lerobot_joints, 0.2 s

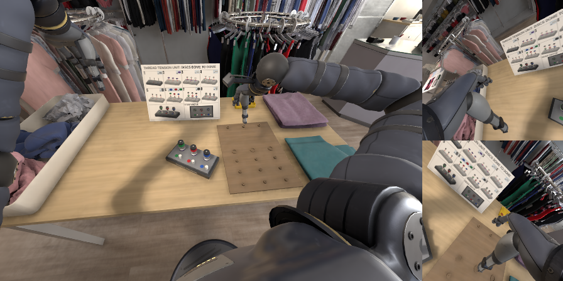R joints 128 79 -117 127 68 -79 67, 471 -355 214, 1 0 -100, 95 -32 0, 96, tips 15 -10 124, 24 104 125, 6 104 126, -10 41 66, -22 39 60. L joints 89 6 -41 79 39 -115 43, 609 47 377, 0 0 -100, -100 0 0, 96, tips 15 12 123, 21 -106 124, 4 -106 125, -13 -107 122, -28 -104 102. Torso joints 657. Base. Camera 120 -38 547, 59 -32 -74, -47 -88 0
{"right_j1.pos": 128.1, "right_j2.pos": 79.1, "right_j3.pos": -116.6, "right_j4.pos": 126.6, "right_j5.pos": 68.0, "right_j6.pos": -79.0, "right_j7.pos": 67.0, "right_grip.pos": 100, "right_thumb_x.pos": 14.7, "right_thumb_y.pos": -10.3, "right_thumb_z.pos": 123.6, "right_index_x.pos": 23.7, "right_index_y.pos": 104.1, "right_index_z.pos": 124.9, "right_middle_x.pos": 6.2, "right_middle_y.pos": 104.3, "right_middle_z.pos": 125.6, "right_ring_x.pos": -9.9, "right_ring_y.pos": 40.6, "right_ring_z.pos": 65.9, "right_little_x.pos": -21.5, "right_little_y.pos": 39.4, "right_little_z.pos": 59.6, "left_j1.pos": 89.2, "left_j2.pos": 6.4, "left_j3.pos": -40.9, "left_j4.pos": 78.7, "left_j5.pos": 38.9, "left_j6.pos": -115.1, "left_j7.pos": 42.9, "left_grip.pos": 100, "left_thumb_x.pos": 15.0, "left_thumb_y.pos": 12.0, "left_thumb_z.pos": 123.1, "left_index_x.pos": 21.1, "left_index_y.pos": -105.6, "left_index_z.pos": 124.2, "left_middle_x.pos": 4.0, "left_middle_y.pos": -106.2, "left_middle_z.pos": 125.3, "left_ring_x.pos": -12.6, "left_ring_y.pos": -106.9, "left_ring_z.pos": 121.5, "left_little_x.pos": -28.1, "left_little_y.pos": -104.4, "left_little_z.pos": 102.2, "t1.pos": 656.8, "forward.pos": 0.0, "left.pos": 0.0, "turn_left.pos": 0.0}

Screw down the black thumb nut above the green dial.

{"right_j1.pos": 128.3, "right_j2.pos": 80.5, "right_j3.pos": -116.3, "right_j4.pos": 126.4, "right_j5.pos": 68.5, "right_j6.pos": -78.7, "right_j7.pos": 64.6, "right_grip.pos": 100, "right_thumb_x.pos": 14.6, "right_thumb_y.pos": -12.6, "right_thumb_z.pos": 122.8, "right_index_x.pos": 23.7, "right_index_y.pos": 105.7, "right_index_z.pos": 124.0, "right_middle_x.pos": 6.2, "right_middle_y.pos": 106.3, "right_middle_z.pos": 125.1, "right_ring_x.pos": -9.9, "right_ring_y.pos": 40.6, "right_ring_z.pos": 66.0, "right_little_x.pos": -21.4, "right_little_y.pos": 39.4, "right_little_z.pos": 58.8, "left_j1.pos": 89.2, "left_j2.pos": 6.4, "left_j3.pos": -40.9, "left_j4.pos": 78.7, "left_j5.pos": 38.9, "left_j6.pos": -115.0, "left_j7.pos": 42.9, "left_grip.pos": 100, "left_thumb_x.pos": 15.0, "left_thumb_y.pos": 12.0, "left_thumb_z.pos": 123.1, "left_index_x.pos": 21.1, "left_index_y.pos": -105.6, "left_index_z.pos": 124.2, "left_middle_x.pos": 4.0, "left_middle_y.pos": -106.2, "left_middle_z.pos": 125.3, "left_ring_x.pos": -12.6, "left_ring_y.pos": -106.9, "left_ring_z.pos": 121.5, "left_little_x.pos": -28.1, "left_little_y.pos": -104.4, "left_little_z.pos": 102.2, "t1.pos": 656.9, "forward.pos": 0.0, "left.pos": 0.0, "turn_left.pos": 0.0}
